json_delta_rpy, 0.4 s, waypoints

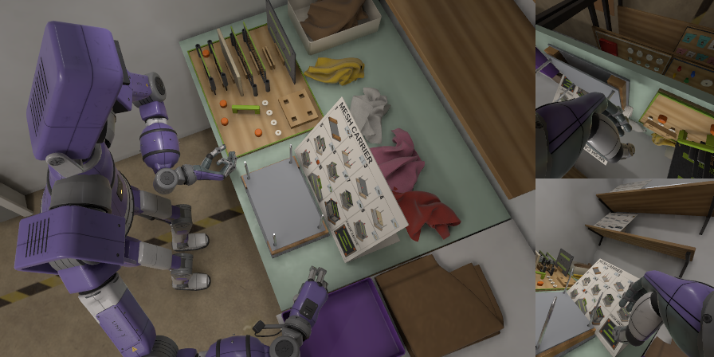R 516 -260 235, 14 53 -84, 60 63 50, 34, tips 15 23 124, 24 71 125, 6 71 125, -10 40 66. L 303 177 122, 61 79 2, -65 48 59, 19, tips 14 -30 124, 24 -64 125, 6 -64 125, -10 -40 66. Base. Camera 454 -413 1414, -2 35 -94, 100 -8 -5

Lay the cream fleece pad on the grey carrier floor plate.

{"right": {"position": {"x": 0.3, "y": 0.0, "z": -0.3}, "thumb": {"thumb_x": 0.1, "thumb_y": -0.9, "thumb_z": 0.2}, "index": {"index_x": 0.1, "index_y": -0.3, "index_z": 0.0}, "middle": {"middle_x": 0.3, "middle_y": -0.5, "middle_z": 0.0}, "ring": {"ring_x": 0.0, "ring_y": -0.3, "ring_z": 0.3}}, "left": {"position": {"x": 38.2, "y": 69.7, "z": 16.7}, "rotation": {"roll": -22.3, "pitch": -5.9, "yaw": 26.1}, "thumb": {"thumb_x": 0.1, "thumb_y": -0.1, "thumb_z": 0.0}, "index": {"index_x": 0.1, "index_y": -0.2, "index_z": 0.1}, "middle": {"middle_x": 0.0, "middle_y": 0.6, "middle_z": -0.1}, "ring": {"ring_x": -0.1, "ring_y": -0.8, "ring_z": -0.3}}, "base": {"forward": -0.2, "left": 0.0, "turn_left": 0.0}}
